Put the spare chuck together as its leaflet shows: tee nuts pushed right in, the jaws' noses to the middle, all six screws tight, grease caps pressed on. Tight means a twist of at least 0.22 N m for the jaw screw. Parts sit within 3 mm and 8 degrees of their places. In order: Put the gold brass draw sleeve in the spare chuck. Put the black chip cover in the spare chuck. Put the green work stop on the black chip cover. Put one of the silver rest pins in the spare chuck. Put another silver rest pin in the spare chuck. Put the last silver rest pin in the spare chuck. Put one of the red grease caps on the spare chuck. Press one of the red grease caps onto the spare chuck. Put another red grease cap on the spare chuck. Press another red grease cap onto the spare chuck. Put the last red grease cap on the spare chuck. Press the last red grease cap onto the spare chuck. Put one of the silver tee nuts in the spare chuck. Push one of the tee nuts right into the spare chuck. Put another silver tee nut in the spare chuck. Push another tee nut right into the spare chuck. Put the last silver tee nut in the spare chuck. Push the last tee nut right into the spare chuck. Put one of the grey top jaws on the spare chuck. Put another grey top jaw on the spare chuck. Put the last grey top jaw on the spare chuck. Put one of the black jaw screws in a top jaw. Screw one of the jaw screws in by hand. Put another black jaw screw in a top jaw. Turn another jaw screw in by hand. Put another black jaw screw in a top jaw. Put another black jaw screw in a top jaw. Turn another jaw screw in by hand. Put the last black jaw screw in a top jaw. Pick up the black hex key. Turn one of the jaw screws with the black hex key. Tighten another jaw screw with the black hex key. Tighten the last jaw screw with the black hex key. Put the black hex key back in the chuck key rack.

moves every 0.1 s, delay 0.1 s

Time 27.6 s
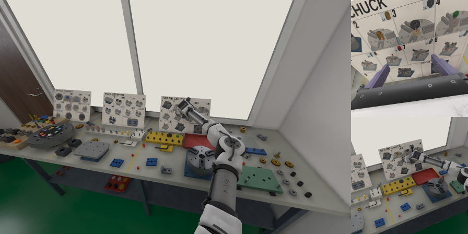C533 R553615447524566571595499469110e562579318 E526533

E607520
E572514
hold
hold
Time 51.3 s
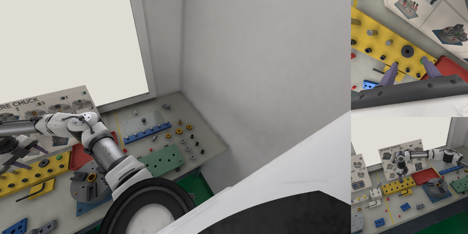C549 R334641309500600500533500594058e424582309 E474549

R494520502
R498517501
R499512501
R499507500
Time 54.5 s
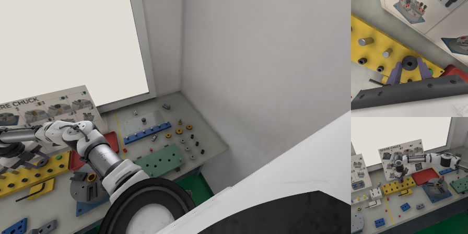C549 R331645309499600500533500595041e422581307 E474549

R506470498500499500500
R511467497500498500500
R514464495500497500500
R519465495500497500500
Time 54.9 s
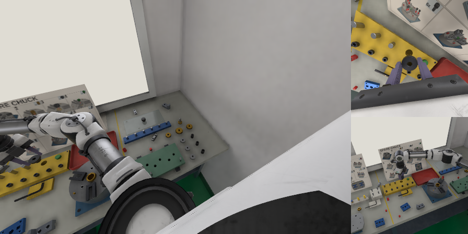C549 R335632308499600500531500595041e427575312 E474549

R524469494500497500500e519484518
R529477493499497500500
R535485492499496499500
R539492491499496499500
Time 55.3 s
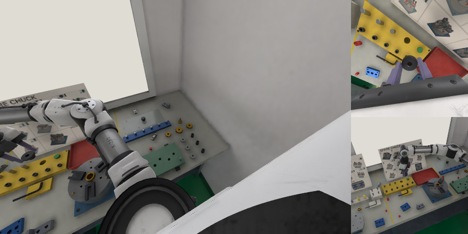C549 R345618305499600500526500596041e437569321 E474549

R542498490500496499500
R543500489500497499500
R543500489500497499500e532501519
R543500489499496500500
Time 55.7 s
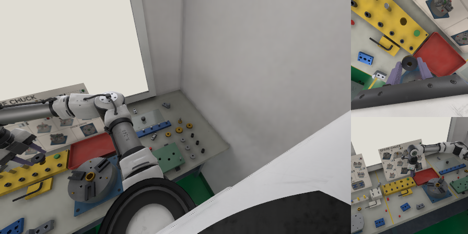C549 R363617301499600501521499598041e450570330 E474549

R543499488499496500500
R543501488499496499500
R542500489500496499500e530500511
R542500489500497499500
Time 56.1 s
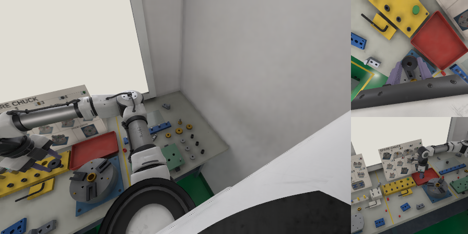C549 R381619296499600500515500599041e464573335 E474549

R543499488499497499500
R543499488499496500500
R541501489500496500500
R536503490500497499500e526502505
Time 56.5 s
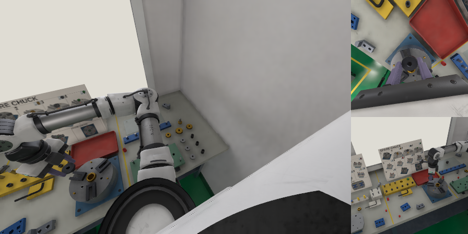C549 R398618291498600500510500599041e476574338 E474549

R530506492499497499500
R520512495
R511516497
R504515498
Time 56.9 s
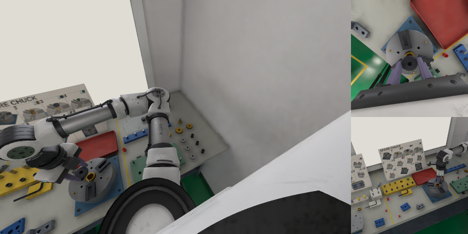C549 R409621288499600500507500600041e483576339 E474549

R500509499
hold
R500501500
hold
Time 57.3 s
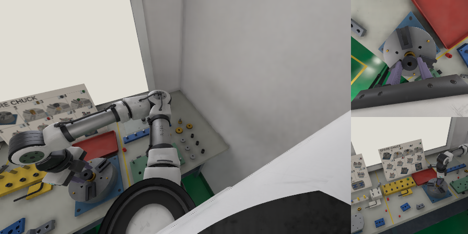C549 R410625288499600500507500600041e484578339 E474549

hold
R499503501
R499505501
R499505501
R500505500
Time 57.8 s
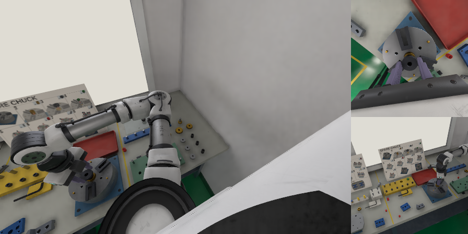C549 R410626288499600500507500600041e484579339 E474549

R500505500
R500504500
R500504500
R500504500
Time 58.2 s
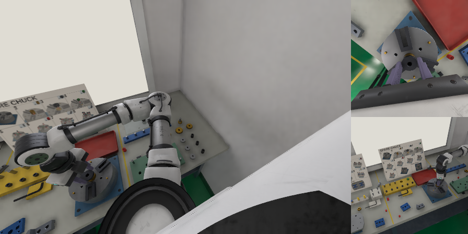C549 R409628288499600500507500600041e484580339 E474549

R500504500
R500504500
R500504500
hold
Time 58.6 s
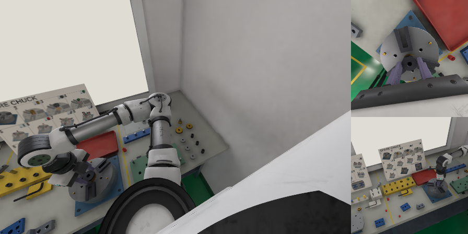C549 R409630288499600500507500600041e484581339 E474549

R500501500
hold
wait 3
R500499500
R500497500
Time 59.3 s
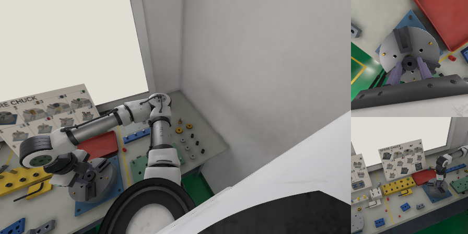C549 R409631288499600500507500600041e484581339 E474549

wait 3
R500500500500500500514
R500500500500500500509
hold
hold
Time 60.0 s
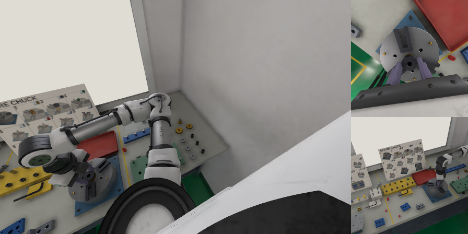C549 R409630288499600500507500600041e484581339 E474549

hold
hold
R500499500
R500497500
R500494500
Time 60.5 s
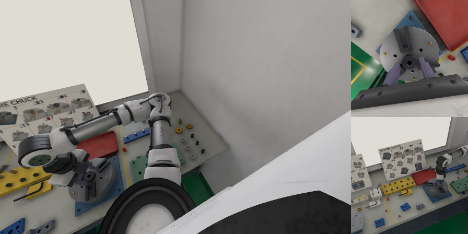C549 R409630288499600500507500600050e484580339 E474549

R500491500
R501490500
hold
hold
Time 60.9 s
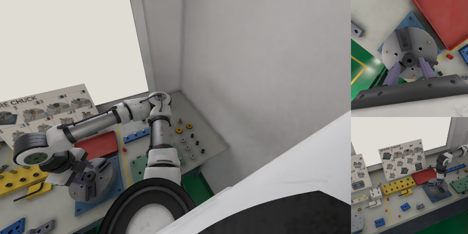C549 R410626288499600500507500600050e484579339 E474549

hold
R496494502
R491488504500501500500
R483487508500502500500
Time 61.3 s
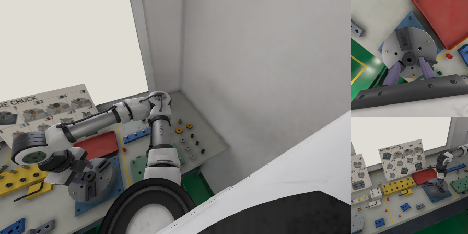C549 R409625289499600500507500600050e483578339 E474549

R475489511500503500503
R468494514500504500500e479491497
R465499515500505500497
R462503516501505500500
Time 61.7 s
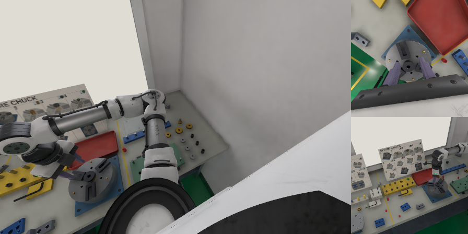C549 R398622293500600500512501599050e474576338 E474549

R461506517501505500493
R459505517500505501500
R459505517500505501500
R460504517500505501500
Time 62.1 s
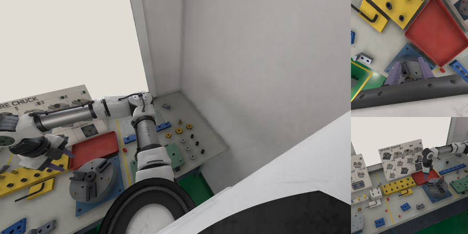C549 R381624301500600500519500598046e463577335 E474549

R460504517501505500500
R459505517501505500500
R459506516500505501496
R462507516500505501500
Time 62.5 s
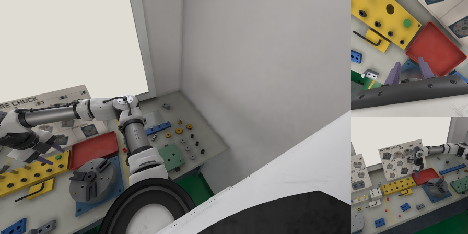C549 R364626308500600500526500596046e450577329 E474549

R465509515501505501500
R471515512501504501500
R477520509e482503488
R484525507
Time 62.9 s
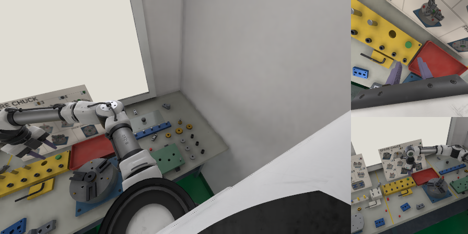C549 R351631314500600500533500595042e440579323 E474549

R489527505
R494528503500500500503
R496525502
R498522501
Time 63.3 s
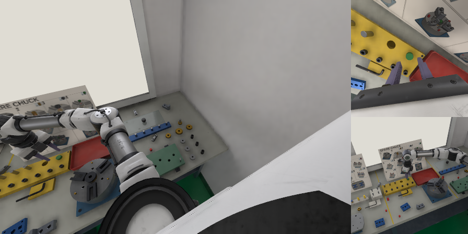C549 R347643316500600500533500595044e437585321 E474549

R500518501500500501496
R500512500
R500507500
R500503500501500500506e499498501
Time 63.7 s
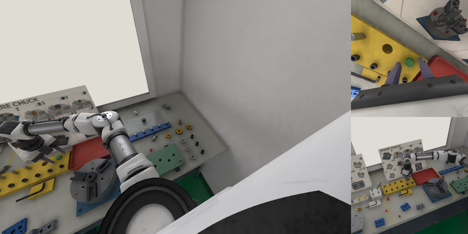C549 R346650316499600500532501595045e437588321 E474549

hold
hold
R500498500499500500460
R500500500
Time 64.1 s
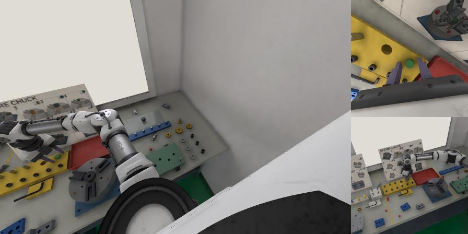C549 R346648316499600501532500595041e437585321 E474549

hold
hold
hold
hold
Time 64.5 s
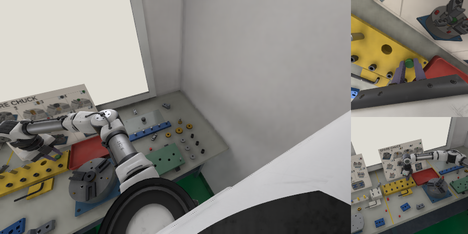C549 R346648316499600500532500595023e437586321 E474549

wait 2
R500496500
R500490500
R501483500
R502479500
R503475499
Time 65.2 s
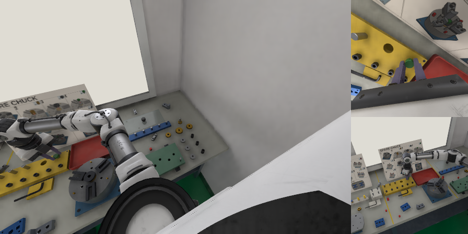C549 R347643316499600500532500595023e438583322 E474549

R505471497e504483504
R509466495500498500500
R513464494500497500500
R517465492500497499500
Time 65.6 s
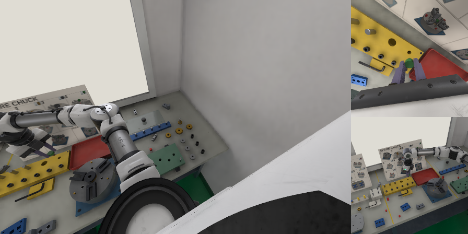C549 R349631314499600500531500595023e441577324 E474549

R520468491500497499500
R524475489500497500500e519487511
R530483488500496500500
R535491486500496499500
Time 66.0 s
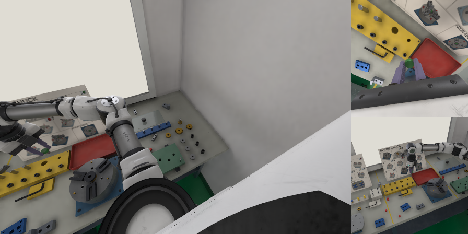C549 R360617310499600501526500597023e448570329 E474549

R538495484499496499500
R540499483499495499500e530501514
R541500483499495500500
R541500483500496500500
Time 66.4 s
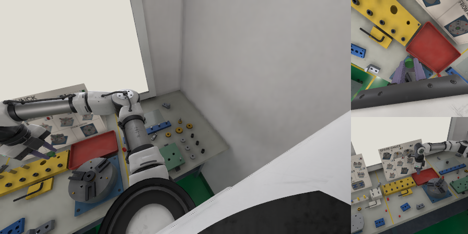C549 R375617304499600500520500598023e461572334 E474549

R541502482500496499500
R540501482499496499500e527502508
R541501482499496499500
R541500483500495500500e528495506
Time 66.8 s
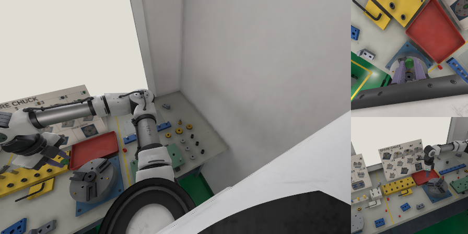C549 R392618296499600500514500599023e473575338 E474549

R539501484500495500500e529485504
R533503485499496499500
R526507488499497499500e518497502
R516512493
